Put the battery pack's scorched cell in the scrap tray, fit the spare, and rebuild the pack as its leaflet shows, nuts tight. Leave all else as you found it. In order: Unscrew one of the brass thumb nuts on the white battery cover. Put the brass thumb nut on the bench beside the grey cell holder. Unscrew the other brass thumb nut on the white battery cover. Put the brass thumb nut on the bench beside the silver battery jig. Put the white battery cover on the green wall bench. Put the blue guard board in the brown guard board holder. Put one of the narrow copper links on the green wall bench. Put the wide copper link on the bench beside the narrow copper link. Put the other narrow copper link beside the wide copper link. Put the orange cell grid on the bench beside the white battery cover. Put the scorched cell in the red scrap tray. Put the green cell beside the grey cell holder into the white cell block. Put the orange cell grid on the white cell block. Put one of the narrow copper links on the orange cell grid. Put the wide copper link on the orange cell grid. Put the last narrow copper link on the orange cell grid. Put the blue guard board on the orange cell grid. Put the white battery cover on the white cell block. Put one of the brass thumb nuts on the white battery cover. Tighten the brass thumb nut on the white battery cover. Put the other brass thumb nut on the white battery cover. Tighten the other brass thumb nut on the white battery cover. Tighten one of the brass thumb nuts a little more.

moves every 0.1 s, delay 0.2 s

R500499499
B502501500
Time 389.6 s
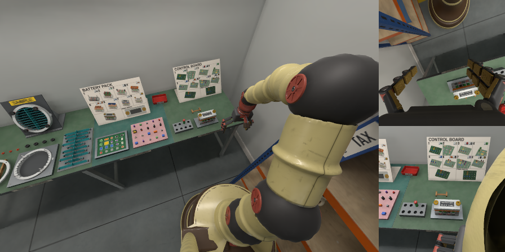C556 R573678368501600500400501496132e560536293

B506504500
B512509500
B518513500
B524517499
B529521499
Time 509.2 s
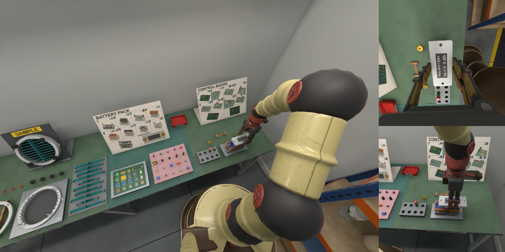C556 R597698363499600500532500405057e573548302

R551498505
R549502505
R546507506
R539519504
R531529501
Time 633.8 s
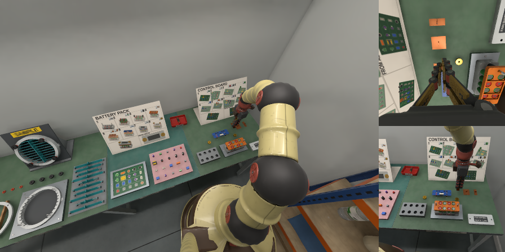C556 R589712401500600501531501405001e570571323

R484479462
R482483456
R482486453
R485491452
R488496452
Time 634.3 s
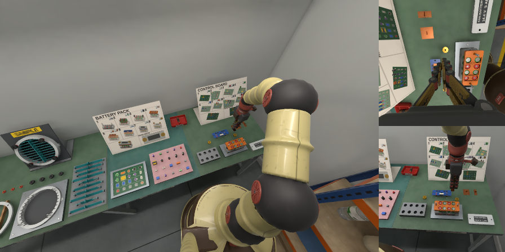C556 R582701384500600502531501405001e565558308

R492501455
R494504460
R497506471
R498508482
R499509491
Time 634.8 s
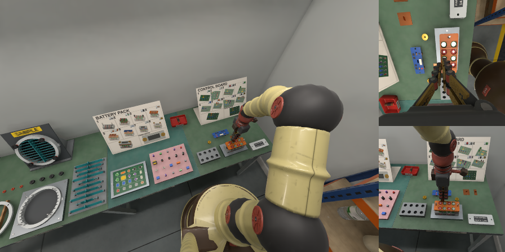C556 R578701363500600501531501405001e562552296

R500510495
R500509497
R500508498
R500504499
R500501499
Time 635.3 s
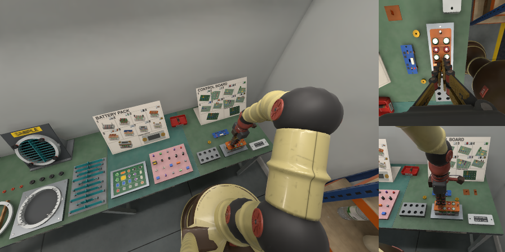C556 R577706359500600500531500405001e563554297

hold
hold
R500499499
R499500499500499500500
hold
R499500500501499500500
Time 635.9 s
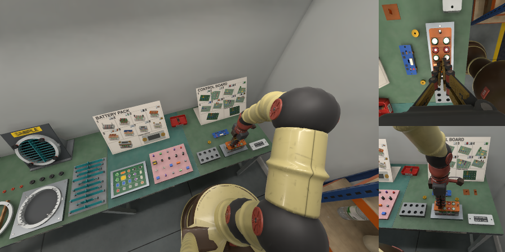C556 R577707359500600500532500405001e563555298

R499501500501499500500
hold
R500500499
hold
hold
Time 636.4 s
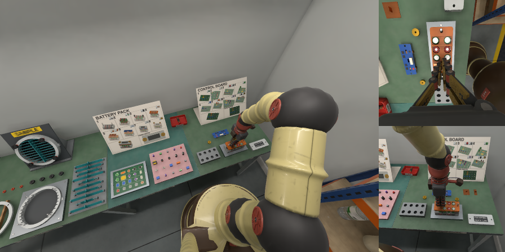C556 R577708359500600501533501406001e563555298

hold
hold
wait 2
R501499498
hold
R500500498
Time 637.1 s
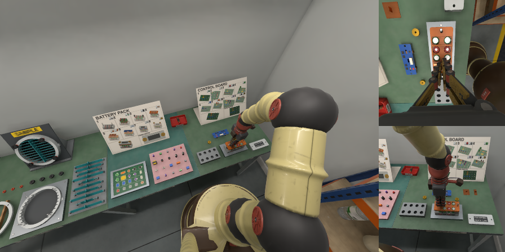C556 R577708359500600501533501406001e563555298

R500500499
Re498507500
R500500500
R500500499
hold
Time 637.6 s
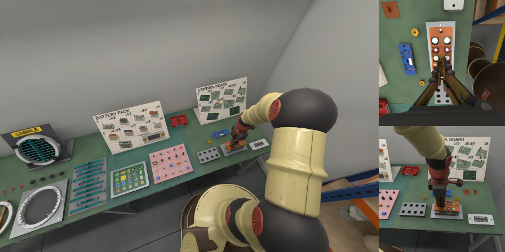C556 R577709359500600501533501406001e563556298

R501500499
hold
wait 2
R500500499500500499514
R500500499500500499507
hold
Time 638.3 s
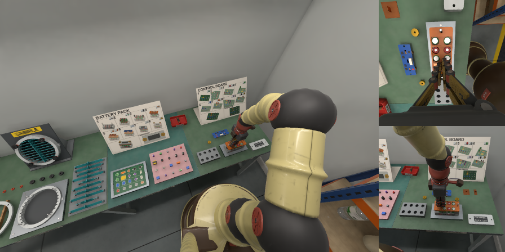C556 R577709359500600501533501406001e563556299

hold
hold
hold
hold
hold
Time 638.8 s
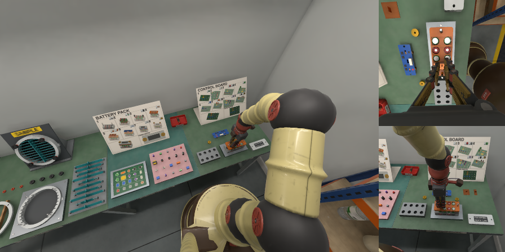C556 R577709359501600501533501406013e563556299

R500494498e499501497
R500488498e498498493
R500483499
R500482500
R502485503
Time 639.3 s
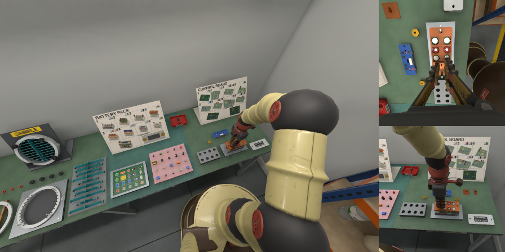C556 R577706359501600501533501406013e562554295

R505488508
R512492519
R519496528
R524499536
R526500541500501500500
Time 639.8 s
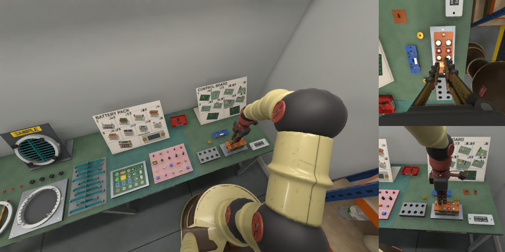C556 R580700365501600501533501406013e564554298

R527500544
R526501544
R524503543
R522507541501501500500
R520513540
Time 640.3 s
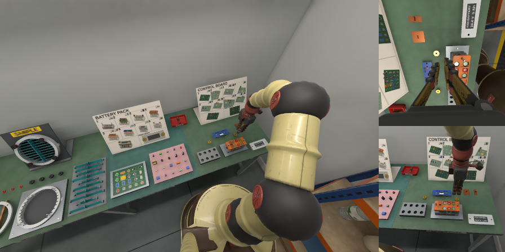C556 R593701386500600500532500405013e571563313

R517519538
R513524534
R510526529
R506525520
R503523512
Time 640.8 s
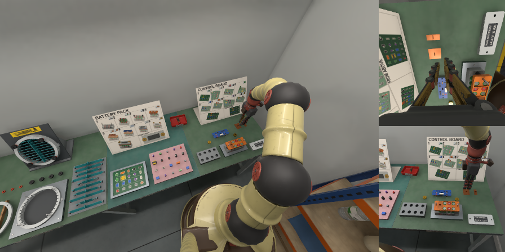C556 R602711405499600500531500405013e577578329

R501520505
R499517500
R499511499
R498506499
hold
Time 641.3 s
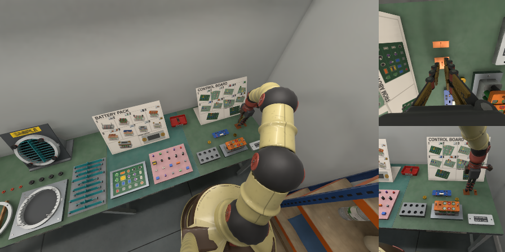C556 R603722410500600500531500405013e579586333

hold
hold
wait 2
R500500498
R501502498
R501504498
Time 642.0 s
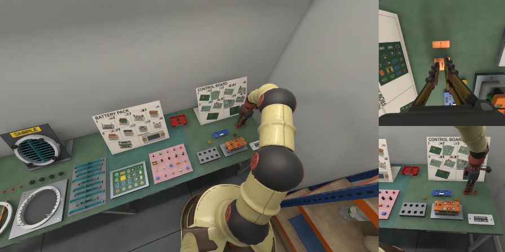C556 R603724410500600501531501405013e579587334

R500504499
R500504498
R499504498
R499502498
R499501499
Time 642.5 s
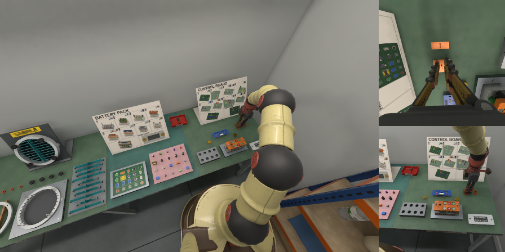C556 R604727409500600501531501405013e579588334

hold
hold
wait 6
R499497498500500500487
hold
R499498499
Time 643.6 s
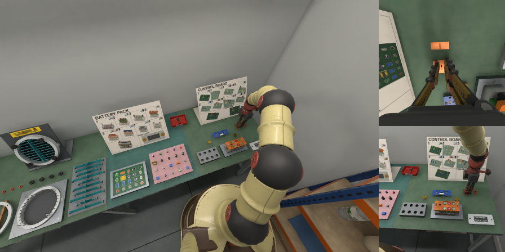C556 R604727410500600501531501405013e579589334

hold
hold
hold
hold
hold
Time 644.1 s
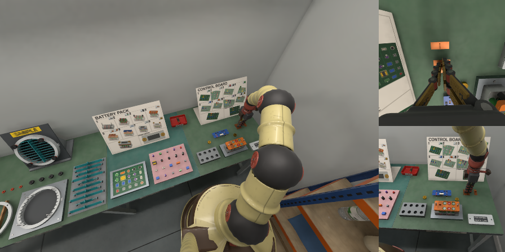C556 R604727409500600501531501405002e579589335

hold
hold
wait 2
R499496499
R499495499
R499493499
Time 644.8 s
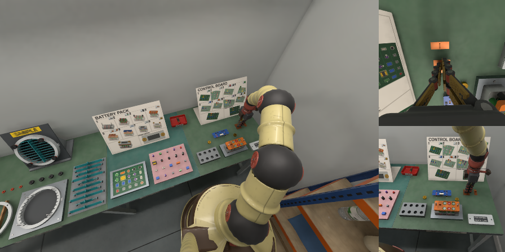C556 R604727409500600501531501405001e579589334

R499491499
R499486499
R498482499
R498478498
R498475496
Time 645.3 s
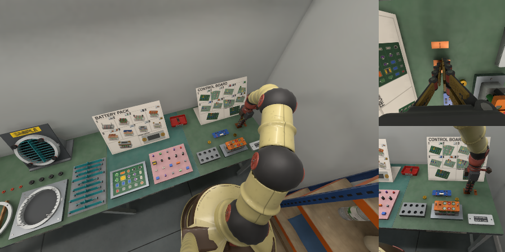C556 R603722409500600501531501405001e579585333

R496473492
R493472488
R490473484
R488474480
R486477475
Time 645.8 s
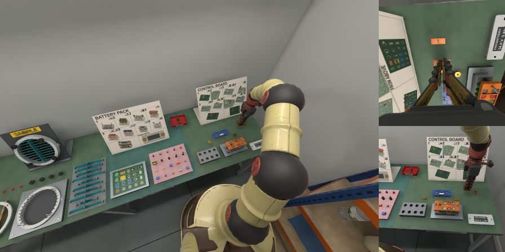C556 R601710405500600501531501405001e576575327

R484481470499499500500
R482485467
R481486466
R482488464
R483490463500499500500
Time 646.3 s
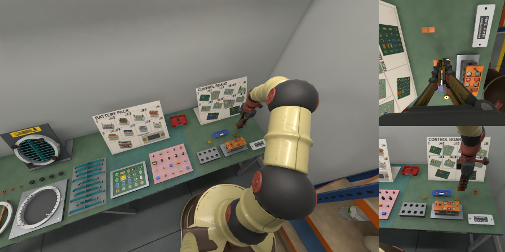C556 R593701391500600501532501405001e571564315

R486493459
R488495456
R491498456499500501500
R492500460
R494505470
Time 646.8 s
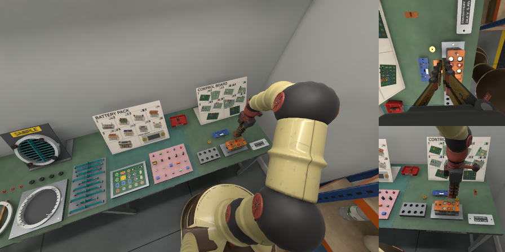C556 R587699371501600502533502406001e566554301

R497508480
R500509490
R501508496
R500508499
R499508499
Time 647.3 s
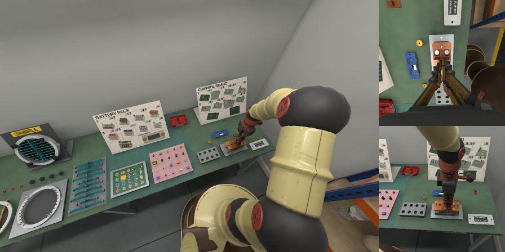C556 R586703362500600501533501406001e566554298

R499506499
R500505499
hold
R500501499
hold
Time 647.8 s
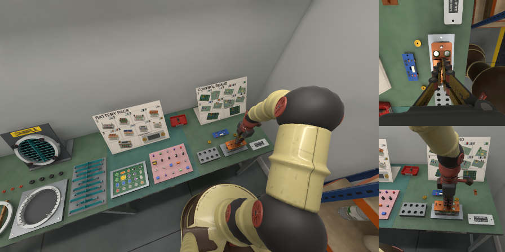C556 R585707362500600501533501406001e567556300

R500499499
hold
hold
hold
R500499499
hold
R501499499
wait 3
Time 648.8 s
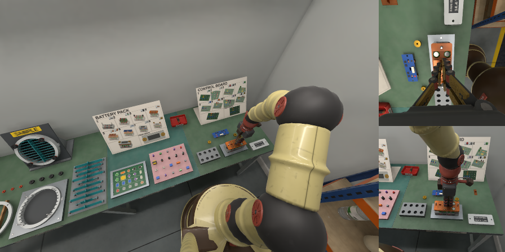C556 R586707362500600501533501406001e567556300

hold
R499499499
R500500499
R500500498
R500500498
R500501499
hold
R500502499
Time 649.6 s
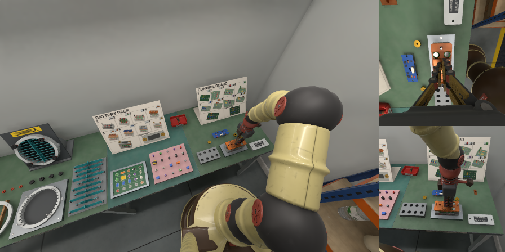C556 R586707362500600501533501406001e567556300

hold
R500502499
hold
hold
R500501498
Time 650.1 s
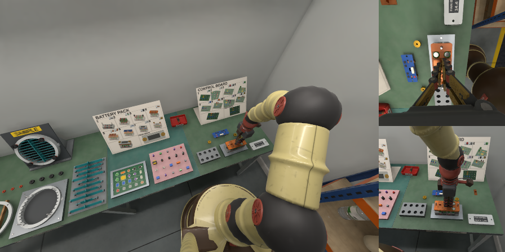C556 R586708362500600501533501406001e567557301

R499500498
hold
R499499498
hold
R500500498
hold
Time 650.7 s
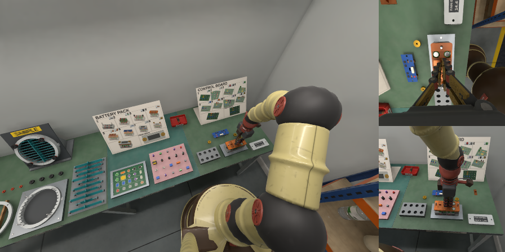C556 R586708362500600501533501406001e567557301

R500501498
R499501499
hold
hold
hold
R500501498500500499514
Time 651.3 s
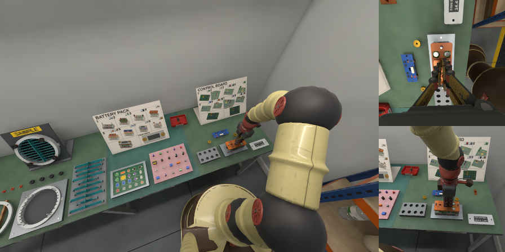C556 R586708362500600501533501406001e567557301

R500501498500500499507
hold
hold
hold
R500498499
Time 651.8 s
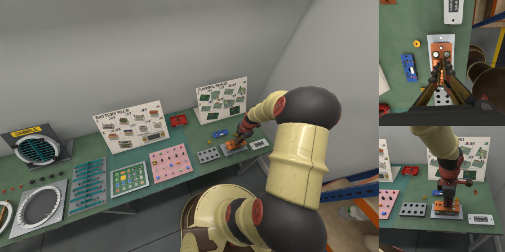C556 R586709362500600501533501406011e567557301

hold
hold
hold
hold
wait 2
R500493499
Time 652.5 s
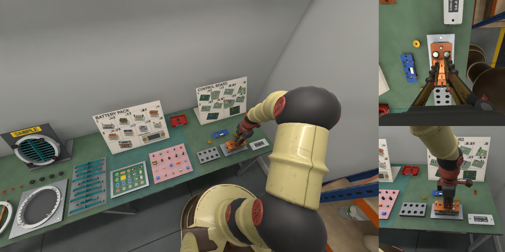C556 R586709362501600501533501406013e567557301

R500487500
R500483500
R500484500
R502485503
R504487507
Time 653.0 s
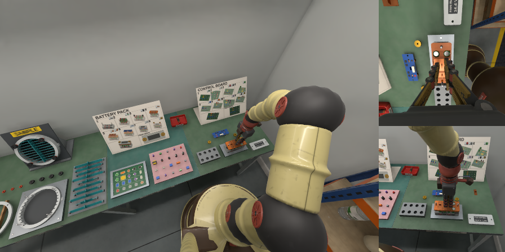C556 R586704362501600501533501406013e566554298

R512492518
R519496530
R525499539
R527501543500501500500
R528501545
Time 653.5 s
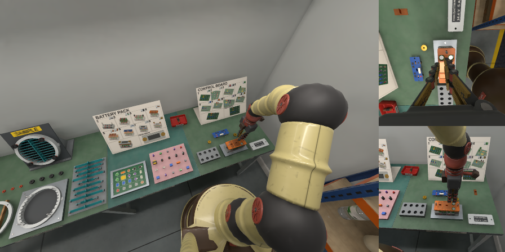C556 R591700372500600501533500406013e570557305

R528502545501501500500
R527503544
R525506543
R522512542
R519519540
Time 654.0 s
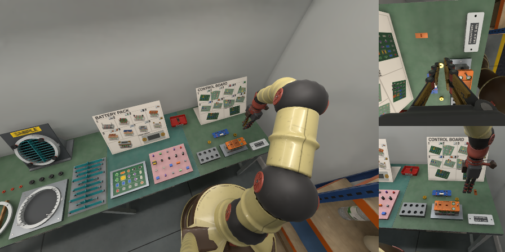C556 R605702394500600500532500405013e578568320

R516525535
R513527529
R508526519
R504523510
R501519503
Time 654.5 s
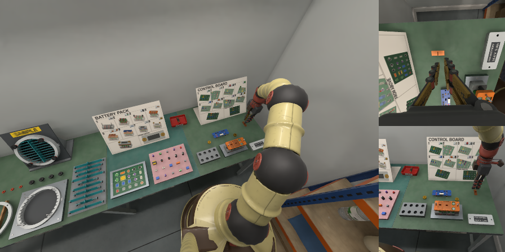C556 R614714412500600500532500405013e584585333

R500516500
R500511499
R500506500
R500501499
Re500511501
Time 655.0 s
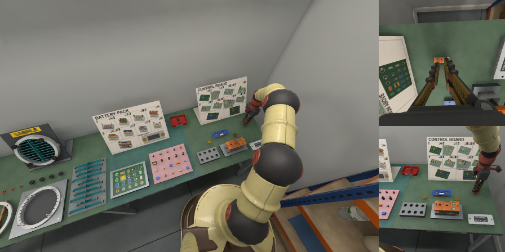C556 R615723414500600501532501405013e585591336

hold
R499498499
hold
hold
hold
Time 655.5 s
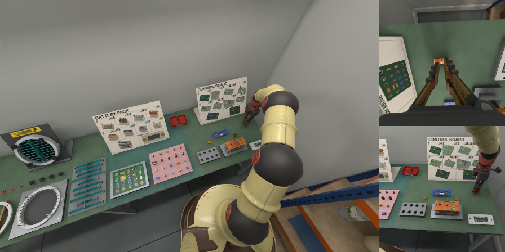C556 R615724414500600501532501405013e585591336

hold
R498497499
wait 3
R500500499
R501502499
R500503499
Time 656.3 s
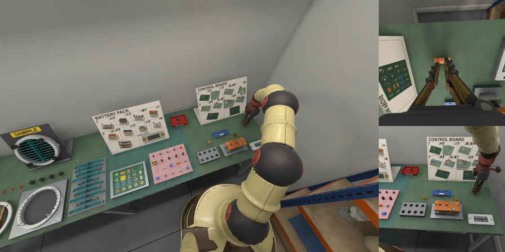C556 R615724414500600501532501405013e585591336

R500504499
R499504498
R499503498
R499501499
R500500499
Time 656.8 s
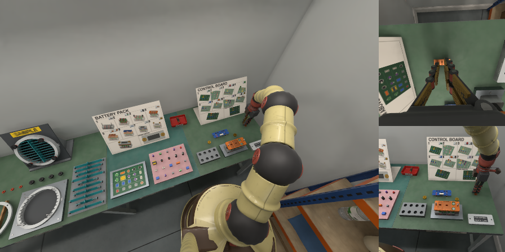C556 R615726414500600501532501405013e585593336

hold
hold
hold
R499498499500500500487
hold
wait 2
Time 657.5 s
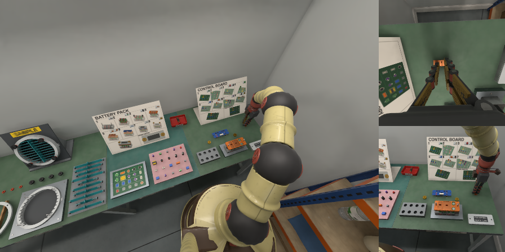C556 R615727414500600501532501405013e585594337

hold
hold
hold
hold
hold
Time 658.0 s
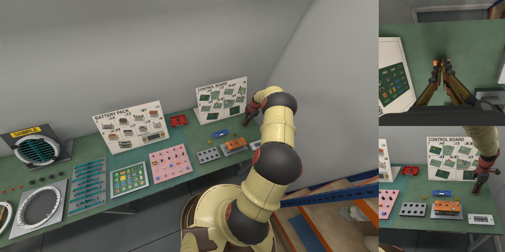C556 R615727414500600501532501405002e585594337

hold
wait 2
R499496499
R499494499
R499492499
R499491498
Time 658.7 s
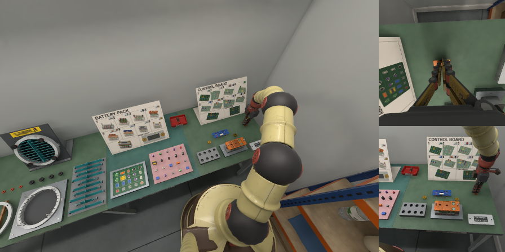C556 R615726414500600501532501405001e585593336

R499487498
R499483498
R498478498
R497476496
R495474491
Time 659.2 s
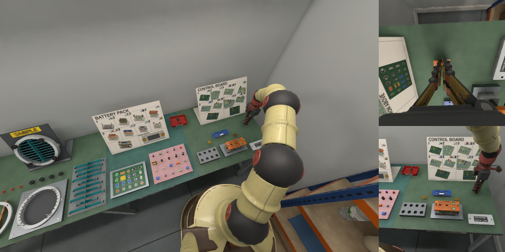C556 R615720414500600501532501405001e584589334

R493472487
R490472482
R488473479
R484478474499501500500
R481481470
